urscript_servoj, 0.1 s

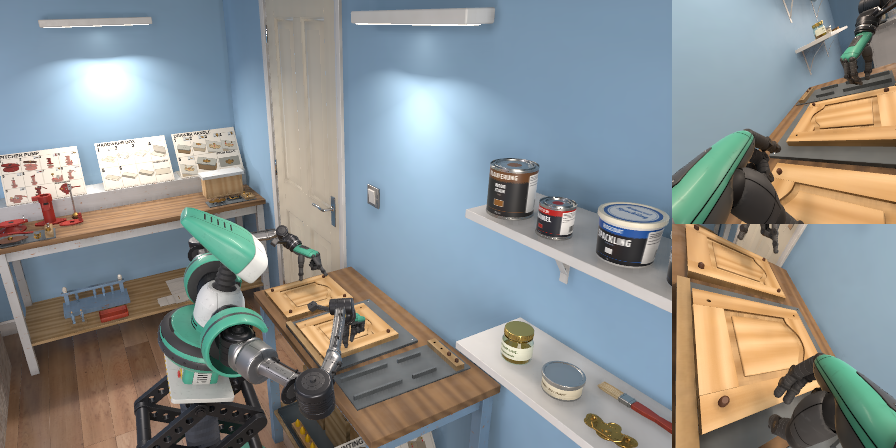R joints 98 67 -73 129 86 -63 12, 467 -119 78, 0 0 -100, 63 78 0, 20, tips 15 30 125, 23 64 126, 6 64 126, -10 41 63, -21 39 58. L joints 137 95 -116 109 135 -55 -40, 495 305 109, 6 -41 -91, -68 65 -34, 72, tips 15 12 123, 15 -105 124, 6 -44 74, -10 -40 66, -21 -40 59. Torso joints 128. Base. Camera -81 -1460 1089, 33 86 -38, 93 -37 -2
servoj([1.7131, 1.1708, -1.2740, 2.2445, 1.5039, -1.0949, 0.2021]) # right
rq_move(203) # right
set_thumb([0.015, 0.030, 0.125]) # right
set_index([0.023, 0.064, 0.126]) # right
set_middle([0.006, 0.064, 0.126]) # right
set_ring([-0.010, 0.041, 0.063]) # right
set_little([-0.021, 0.039, 0.058]) # right
servoj([2.3848, 1.6597, -2.0198, 1.9000, 2.3475, -0.9544, -0.6998]) # left
rq_move(65) # left
set_thumb([0.015, 0.012, 0.123]) # left
set_index([0.015, -0.105, 0.124]) # left
set_middle([0.006, -0.044, 0.074]) # left
set_ring([-0.010, -0.040, 0.066]) # left
set_little([-0.021, -0.040, 0.059]) # left
set_torso([0.128])
set_base([0.000, 0.000, 0.0000])

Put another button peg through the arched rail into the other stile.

servoj([1.7342, 1.1466, -1.2826, 2.1521, 1.4803, -1.1102, 0.2334]) # right
rq_move(202) # right
set_thumb([0.015, 0.029, 0.125]) # right
set_index([0.024, 0.064, 0.126]) # right
set_middle([0.006, 0.064, 0.125]) # right
set_ring([-0.010, 0.041, 0.065]) # right
set_little([-0.021, 0.040, 0.058]) # right
servoj([2.3856, 1.6601, -2.0188, 1.9003, 2.3473, -0.9554, -0.6987]) # left
rq_move(66) # left
set_thumb([0.015, 0.011, 0.123]) # left
set_index([0.015, -0.106, 0.124]) # left
